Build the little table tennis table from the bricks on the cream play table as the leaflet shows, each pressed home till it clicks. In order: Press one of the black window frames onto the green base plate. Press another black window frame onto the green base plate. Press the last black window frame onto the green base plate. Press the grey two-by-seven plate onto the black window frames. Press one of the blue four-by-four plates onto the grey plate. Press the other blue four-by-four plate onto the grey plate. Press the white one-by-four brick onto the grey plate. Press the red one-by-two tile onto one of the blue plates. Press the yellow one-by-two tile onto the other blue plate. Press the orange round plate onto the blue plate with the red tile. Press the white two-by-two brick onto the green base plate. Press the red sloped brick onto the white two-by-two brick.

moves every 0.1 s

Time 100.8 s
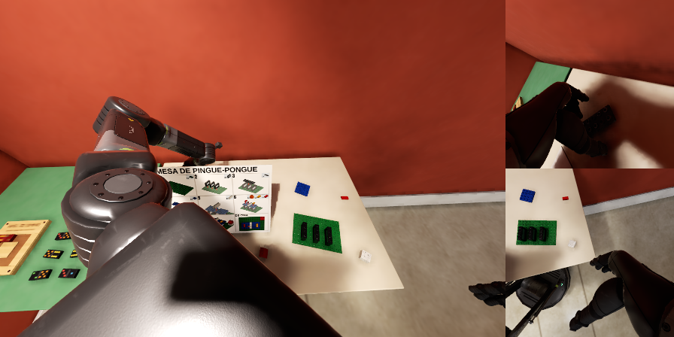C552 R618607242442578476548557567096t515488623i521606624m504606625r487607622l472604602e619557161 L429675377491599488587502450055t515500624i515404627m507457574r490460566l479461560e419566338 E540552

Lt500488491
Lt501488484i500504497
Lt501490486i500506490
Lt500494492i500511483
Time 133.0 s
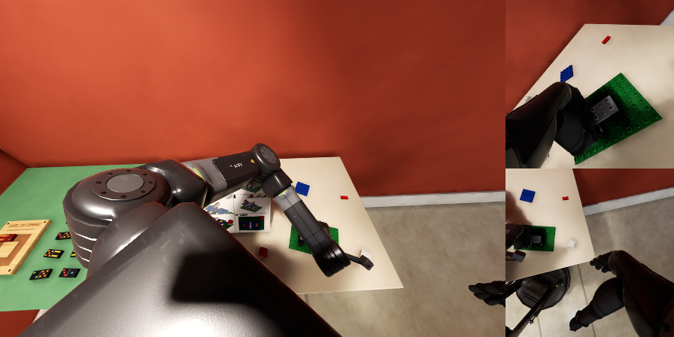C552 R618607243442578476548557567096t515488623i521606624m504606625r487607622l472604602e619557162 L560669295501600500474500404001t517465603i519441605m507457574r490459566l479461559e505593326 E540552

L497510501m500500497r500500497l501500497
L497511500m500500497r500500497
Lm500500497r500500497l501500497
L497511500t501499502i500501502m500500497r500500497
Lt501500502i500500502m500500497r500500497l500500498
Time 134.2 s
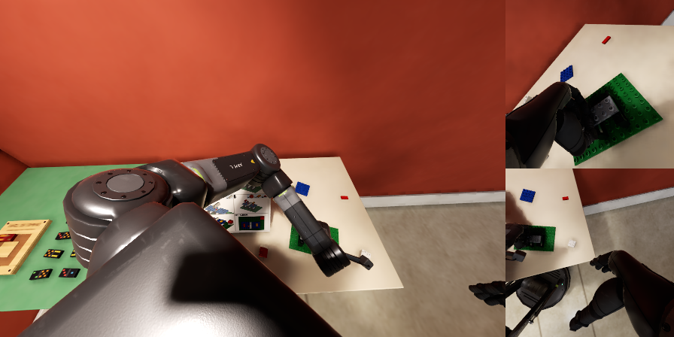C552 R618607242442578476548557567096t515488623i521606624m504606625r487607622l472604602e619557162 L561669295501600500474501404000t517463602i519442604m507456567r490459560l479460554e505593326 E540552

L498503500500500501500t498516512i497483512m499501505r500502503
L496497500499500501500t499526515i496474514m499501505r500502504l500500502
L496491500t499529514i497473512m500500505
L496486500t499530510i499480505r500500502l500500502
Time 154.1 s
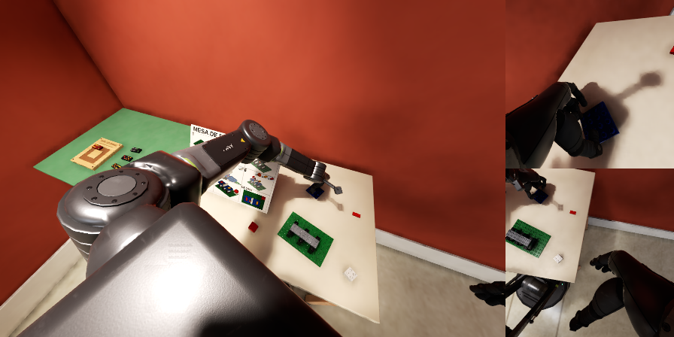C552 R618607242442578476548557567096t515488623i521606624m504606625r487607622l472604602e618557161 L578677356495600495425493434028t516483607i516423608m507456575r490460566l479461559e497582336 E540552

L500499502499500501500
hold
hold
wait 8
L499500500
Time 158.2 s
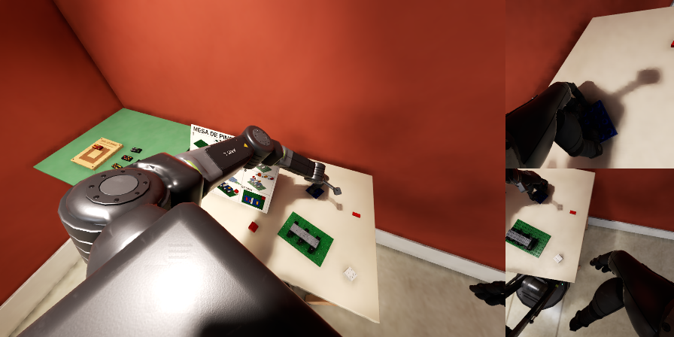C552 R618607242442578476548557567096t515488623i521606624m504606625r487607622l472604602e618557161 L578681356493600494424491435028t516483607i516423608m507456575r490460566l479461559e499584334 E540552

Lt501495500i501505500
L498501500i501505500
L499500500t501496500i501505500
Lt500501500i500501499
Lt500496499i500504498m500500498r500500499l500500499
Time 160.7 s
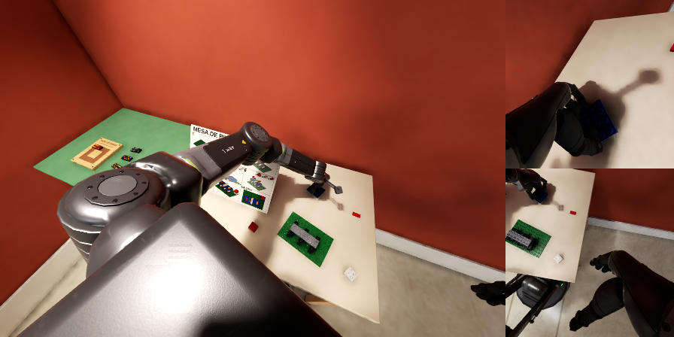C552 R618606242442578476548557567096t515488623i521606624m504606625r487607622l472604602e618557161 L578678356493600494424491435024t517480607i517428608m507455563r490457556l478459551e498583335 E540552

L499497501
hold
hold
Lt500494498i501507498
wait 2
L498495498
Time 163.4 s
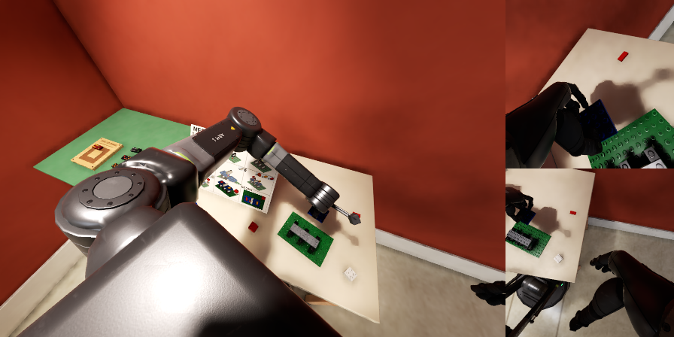C552 R618606242442578476548557567096t515488623i521606624m504606625r487607622l472604602e618557161 L566660319493599491435489425024t516480607i517427608m507455563r490457556l478459551e491575342 E540552

L492496474500497501500
L492497474500498501500
L492498474
L491501474e507506494
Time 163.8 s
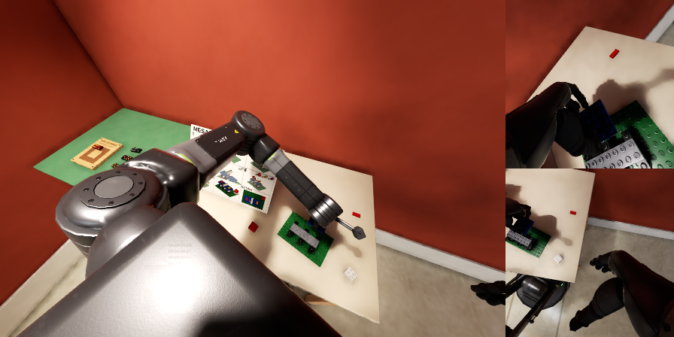C552 R618606242442578476548557567096t515488623i521606624m504606625r487607622l472604602e618557161 L564659310493599490437488423024t516480607i517427608m507455563r490457556l478459551e494578340 E540552

L491502474e508506493
L490502474e508508493
L490502475e507509492
L491504478e506509492
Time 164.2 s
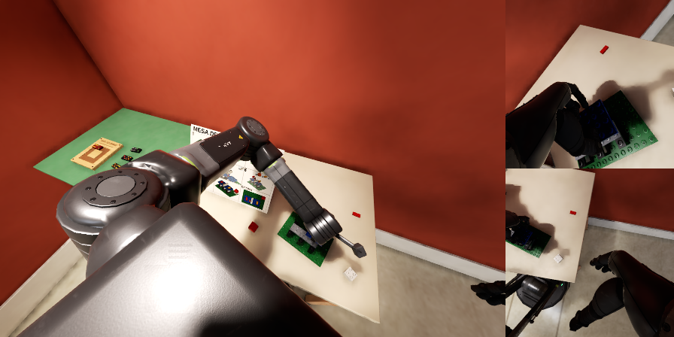C552 R618606242442578476548557567096t515488623i521606624m504606625r487607622l472604602e618557161 L560660299493599490437488423024t516480607i517427608m507455563r490457556l478459551e496581337 E540552

L494506484e505508493
L495509491e503508495
L497509497e501506496
L498506499
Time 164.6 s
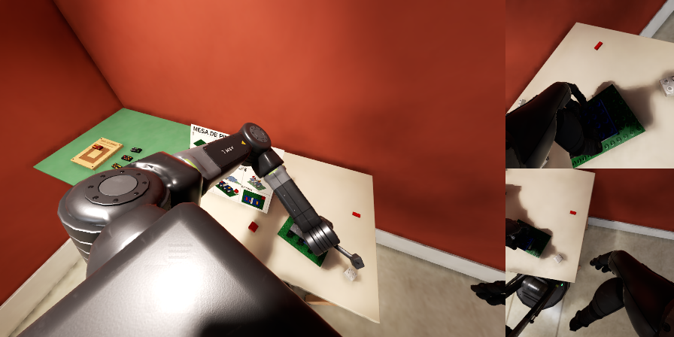C552 R618606242442578476548557567096t515488623i521606624m504606625r487607622l472604602e618557161 L558663294493599490437488423024t516480607i517427608m507455563r490457556l478459551e498584335 E540552

L499502500
hold
hold
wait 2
L500500501
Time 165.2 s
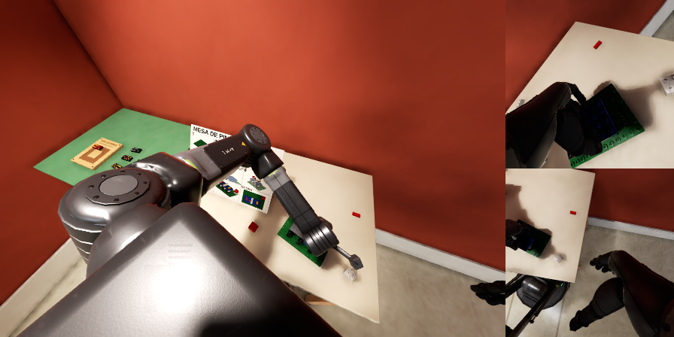C552 R618606242442578476548557567096t515488623i521606624m504606625r487607622l472604602e618557161 L558664294493599490437488423024t516480607i517427608m507455563r490457556l478459551e498584335 E540552

L500501501
L500503501500499499500
L500503501
L500503502
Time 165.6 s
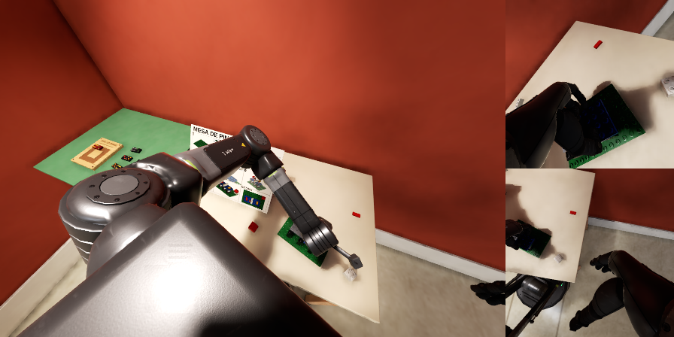C552 R618606242442578476548557567096t515488623i521606624m504606625r487607622l472604602e618557161 L558665294493599490438488423024t516480607i517427608m507455563r490457556l478459551e497585335 E540552

L500502502501500499500
hold
hold
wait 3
L499500500
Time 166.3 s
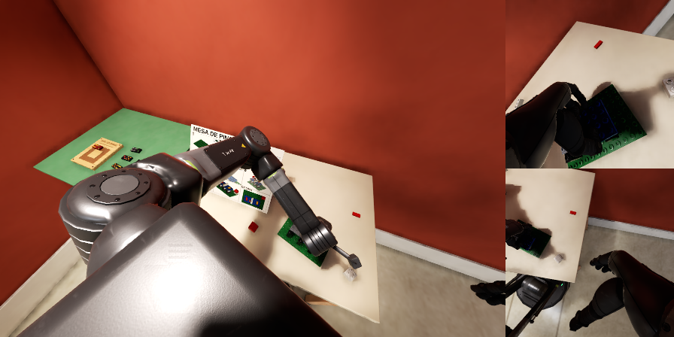C552 R618606242442578476548557567096t515488623i521606624m504606625r487607622l472604602e618557161 L559666295494599491438489422024t516480607i517427608m507455563r490457556l478459551e497585335 E540552

hold
L498500499501500500500
L498500499
L498501499
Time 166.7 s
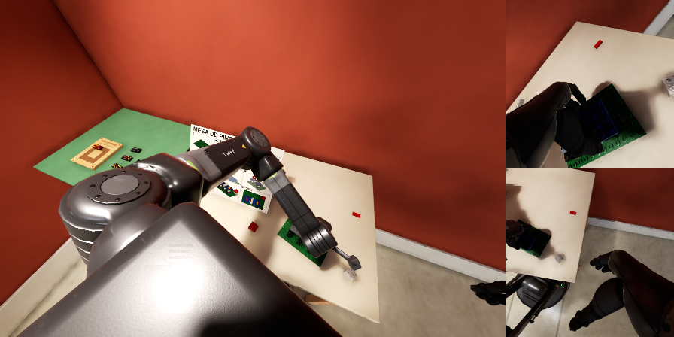C552 R618606242442578476548557567096t515488623i521606624m504606625r487607622l472604602e618557161 L559667294494599492438490422024t516480607i517427608m507455563r490457556l478459551e498586334 E540552

L499502500
hold
L499501501
L499498500
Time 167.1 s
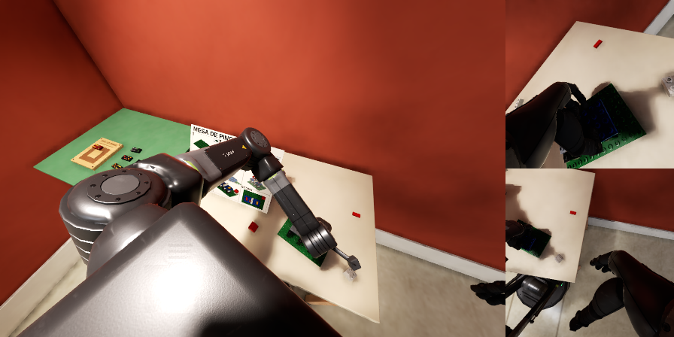C552 R618606242442578476548557567096t515488623i521606624m504606625r487607622l472604602e619557161 L559667294494600492438490422024t516480607i517427608m507455563r490457556l478459551e498586334 E540552

hold
L499498500
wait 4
L498499501
L498501501
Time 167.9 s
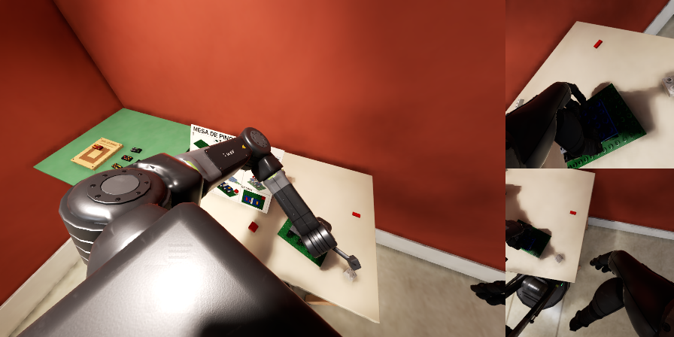C552 R618606242442578476548557567096t515488623i521606624m504606625r487607622l472604602e618557161 L559667294494599492438490422024t516480607i517427608m507455563r490457556l478459551e497586334 E540552

L498502500500501500500
L499503500
L499503500t501491497i501510497
hold
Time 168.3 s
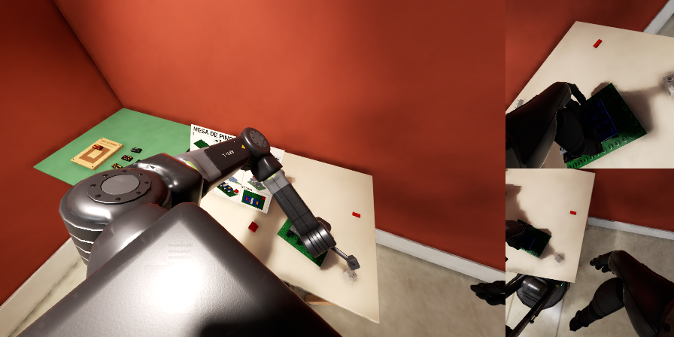C552 R618606242442578476548557567096t515488623i521606624m504606625r487607622l472604602e619557161 L559667295494600492437490423024t516480607i517427608m507455563r490457556l478459551e497586334 E540552

hold
hold
L499502500
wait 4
R499496500 L499500500t500494498i501507498
Lt500499500i500502500
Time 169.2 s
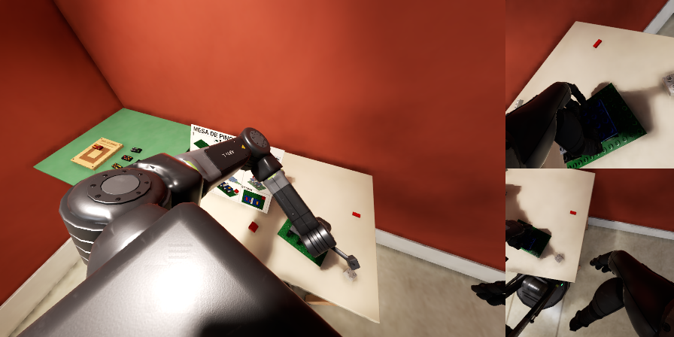C552 R618605242442578476548557567096t515488623i521606624m504606625r487607622l472604602e619557161 L559667295494599492437490423024t516480607i517427608m507455563r490457556l478459551e497586334 E540552

Lt500501500i500499500
Lt500502500i500498500
L499499500t499503500i500497500
Lt499502500
L499497500
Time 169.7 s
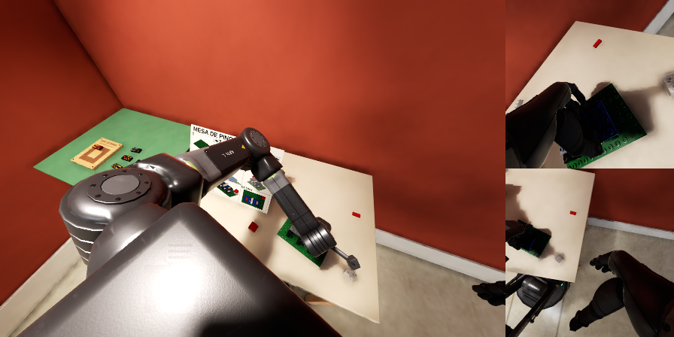C552 R618605242442578476548557567096t515488623i521606624m504606625r487607622l472604602e618556161 L559667295494599492437490423028t516483607i517425608m507455563r490457556l478459551e497586334 E540552

L499496500t500501500
L499492500
L498491501t501499500m500501504r500501502l500501502
L499493501m500501506r500501504l500502505
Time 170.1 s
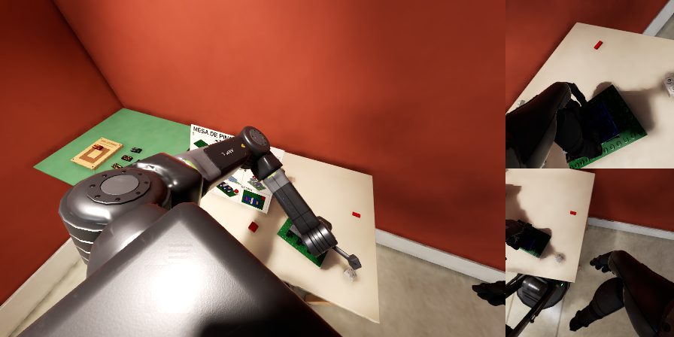C552 R618605242442578476548557567096t515488623i521606624m504606625r487607622l472604602e618556161 L558665295494599492437490423028t516483607i517425608m507455563r490457557l478459552e497585335 E540552

L499496500m500500506l500501504
L499498500m500500506r500502506
Lm500500505r500501505l500500502
Lm500501504r500501505
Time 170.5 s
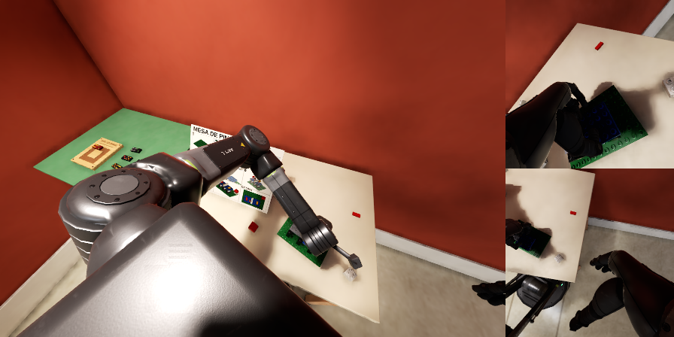C552 R618605242442578476548557567096t515488623i521606624m504606625r487607622l472604602e618556161 L558664295494599492437490423026t516482607i517425608m507456572r490460563l478460556e497585335 E540552

Lr500500502
Lr500500501l501500502
L499500500r500500501
hold
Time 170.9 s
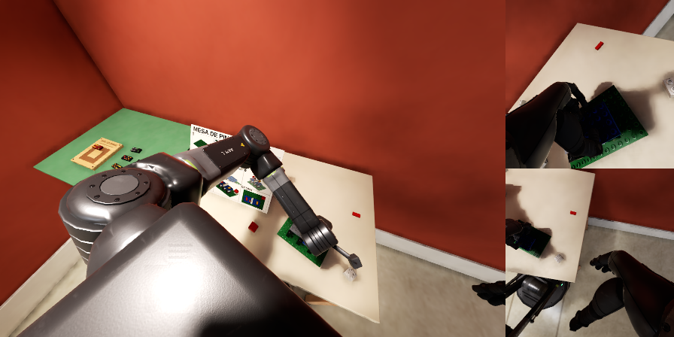C552 R618605242442578476548557567096t515488623i521606624m504606625r487607622l472604602e618556161 L559665295494599492437490423026t516482607i517425608m507457574r490460566l479460558e497585335 E540552

Ll500500501
Lm500500501l500501501
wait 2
L498499500501500500500t500494500i500506500
Lt501489500i501511500
L497499499501500499500t501489500i501512500
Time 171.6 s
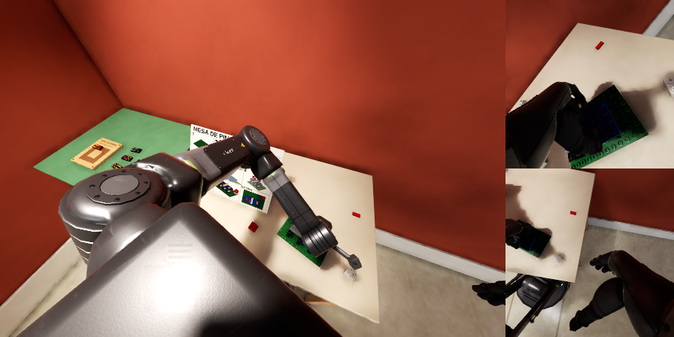C552 R618605242442578476548557567096t515488623i521606624m504606625r487607622l472604602e618556161 L558665295494600493437490423018t517477607i517430608m507457575r490460566l479461560e497585335 E540552

L496499499502500498500i501506500
L495499499502500498500i500504500
L494499498502500498500t499502500i500502499
L494500498503500498500t500500497i502509496m500500498r500500498l500499498
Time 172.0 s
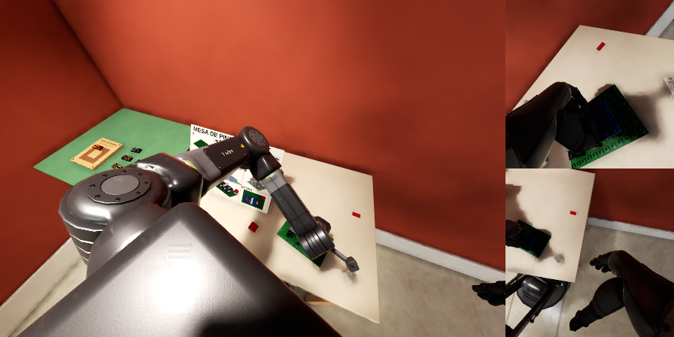C552 R618605242442578476548557567096t515488623i521606624m504606625r487607622l472604602e618556161 L557665295496600495437493423007t518470607i518437608m507457575r490460566l479461560e497586335 E540552

L494500498503500498500t500500499i500501500m499500500r499500500l501500500
L495499498502500498500t501498499i500501500r499500500
L496499499502500498500t501493498i500504498m500500499r500500499l500500499
L496499499t500499501i499498501m500499500r501500500l500500501
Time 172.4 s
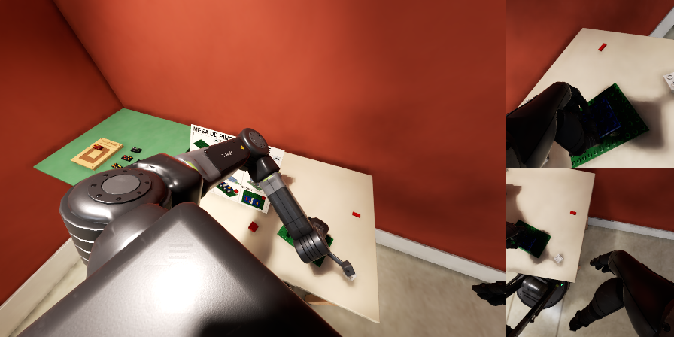C552 R618605242442578476548557567096t515488623i521606624m504606625r487607622l472604602e618556161 L556665294499600498437498422005t518469605i518441607m506457574r490460566l479461559e496587334 E540552

L497499499501500499500t500499501l500500501
Li499496502m500500501r500500501
Lt500500501
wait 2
L499500500
hold
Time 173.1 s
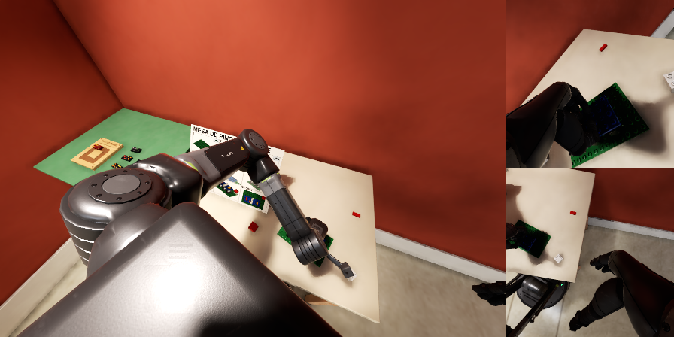C552 R618605242442578476548557567096t515488623i521606624m504606625r487607622l472604602e618556161 L555665294500600500437500422004t518467607i518439608m506457574r490460566l479461560e496588334 E540552

L499501500
L499501501
hold
L498500501
